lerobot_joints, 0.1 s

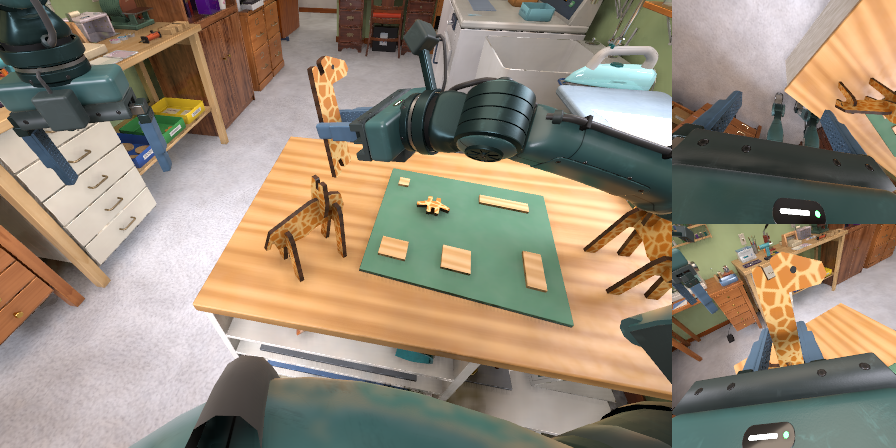R joints 63 62 -57 132 45 -43 40, 495 -123 1128, 76 57 -31, 61 -79 4, 36. L joints 102 35 -85 83 -82 103 -130, 513 182 1096, 0 0 -100, 0 -100 0, 110. Torso joints 404. Base. Camera 107 -20 1334, 68 -18 -72, -25 -97 0
{"right_j1.pos": 63.3, "right_j2.pos": 62.4, "right_j3.pos": -56.9, "right_j4.pos": 131.6, "right_j5.pos": 45.2, "right_j6.pos": -43.5, "right_j7.pos": 40.2, "right_grip.pos": 32, "left_j1.pos": 101.6, "left_j2.pos": 35.2, "left_j3.pos": -84.8, "left_j4.pos": 83.5, "left_j5.pos": -81.7, "left_j6.pos": 102.8, "left_j7.pos": -130.2, "left_grip.pos": 100, "t1.pos": 404.3, "forward.pos": 0.0, "left.pos": 0.0, "turn_left.pos": 0.0}

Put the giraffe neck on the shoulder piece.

{"right_j1.pos": 57.2, "right_j2.pos": 58.6, "right_j3.pos": -54.7, "right_j4.pos": 133.5, "right_j5.pos": 27.7, "right_j6.pos": -46.7, "right_j7.pos": 55.5, "right_grip.pos": 0, "left_j1.pos": 101.6, "left_j2.pos": 35.2, "left_j3.pos": -84.8, "left_j4.pos": 83.5, "left_j5.pos": -81.7, "left_j6.pos": 102.8, "left_j7.pos": -130.2, "left_grip.pos": 100, "t1.pos": 404.5, "forward.pos": -0.3, "left.pos": 0.0, "turn_left.pos": 0.0}
